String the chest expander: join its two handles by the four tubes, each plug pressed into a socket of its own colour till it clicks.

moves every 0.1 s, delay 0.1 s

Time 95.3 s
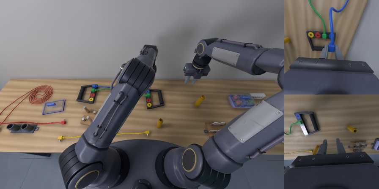C557 R565632356499600501600501498030e583541285 L508655381501600501494499600021e493567309

L498537499
L499524499500500499500
L499512499
L499504499
hold
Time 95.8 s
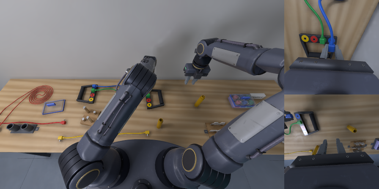C557 R565632355499600500600501498030e583541285 L508673381500600500492500600021e495576313

hold
hold
hold
hold
hold
R498499499
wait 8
L500502499
L500506499
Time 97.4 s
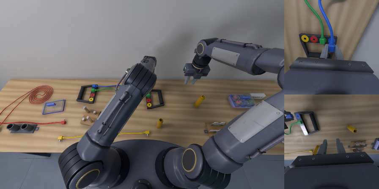C557 R565632355499600500600501498030e583541285 L508673381500600500492500600021e495576313

L500511499
L499515500
L499517500
L499517499e504514504
L499513499
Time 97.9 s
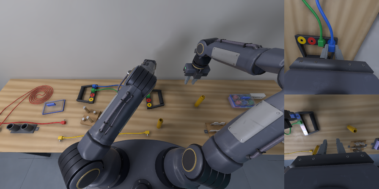C557 R565632355499600500600501498030e583541285 L508680381500600500492500600021e496580315

L499511498
L499510499
L499511499
L499511499
L499512499
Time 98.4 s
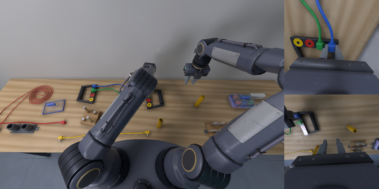C557 R565632356499600500600501498030e583541285 L508686381500600500492500600021e497584316

L499510499
hold
hold
hold
L499513499
L499516499
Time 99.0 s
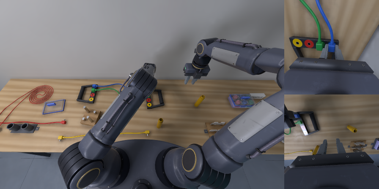C557 R565632356499600500600501498030e583542286 L508687382500600500492500600021e497585317

L499519499
L499520499
hold
L499518499
L499510499
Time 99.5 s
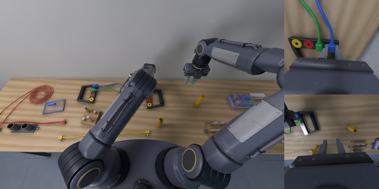C557 R565632356499600501600501498030e583542287 L508688382500600500492500600021e497586319

L499503499
L499501499
hold
hold
R499499498
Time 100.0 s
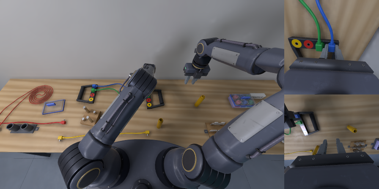C557 R565632356499600500600501498030e583541286 L508687381500600500492500600021e497585317

L499501499500500501511
L499500499
L499499499
hold
L499496499
L499485499500500500500
